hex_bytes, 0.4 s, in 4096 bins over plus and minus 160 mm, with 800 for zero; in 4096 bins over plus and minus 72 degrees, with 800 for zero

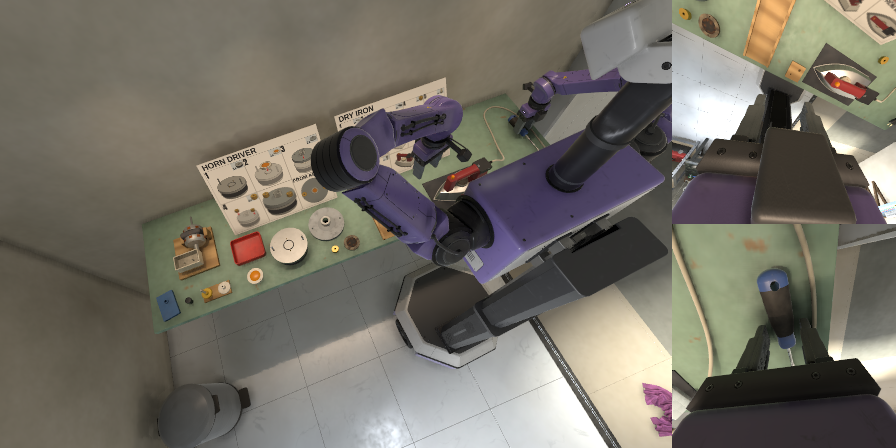R 663 1081 911, 0 100 -1, 92 0 39, 43. L 189 792 542, 0 100 1, 80 0 60, 51. Base. Camera 1108, -8 90 43, 100 9 0

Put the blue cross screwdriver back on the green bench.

7FD8053F48008008008A680080080080080080073E800800800
